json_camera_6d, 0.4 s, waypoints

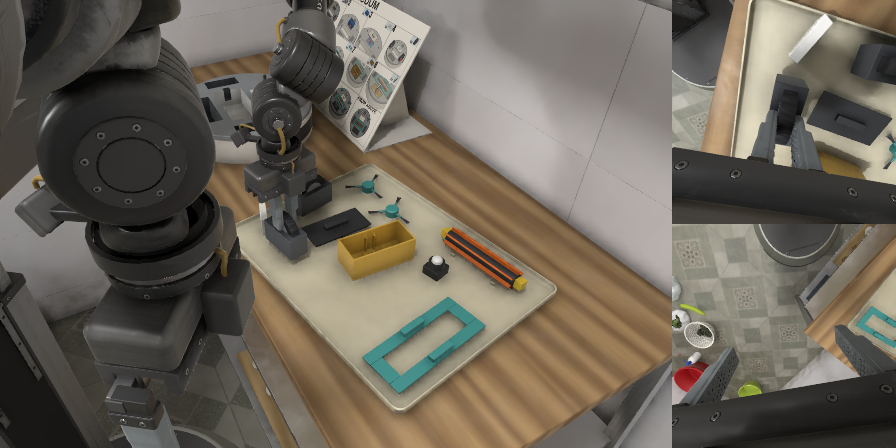R -97 112 382, 0 76 65, 16 -64 75, 110. L -88 -9 920, 0 77 64, 77 -41 49, 16. Base. Camera 668, 0 -76 -64
{"right": {"position": [-0.097, 0.112, 0.382], "rotation": [-0.988, -0.102, 0.117, 0.155, -0.638, 0.754], "gripper": 0.110}, "left": {"position": [-0.088, -0.009, 0.920], "rotation": [-0.641, -0.493, 0.588, 0.767, -0.411, 0.492], "gripper": 0.016}, "base": [0.000, 0.000, 0.000]}

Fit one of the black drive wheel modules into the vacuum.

{"right": {"position": [-0.098, 0.112, 0.382], "rotation": [-0.988, -0.102, 0.117, 0.155, -0.638, 0.754], "gripper": 0.110}, "left": {"position": [-0.090, -0.063, 0.882], "rotation": [-0.628, -0.499, 0.597, 0.778, -0.402, 0.483], "gripper": 0.000}, "base": [0.000, 0.000, 0.000]}
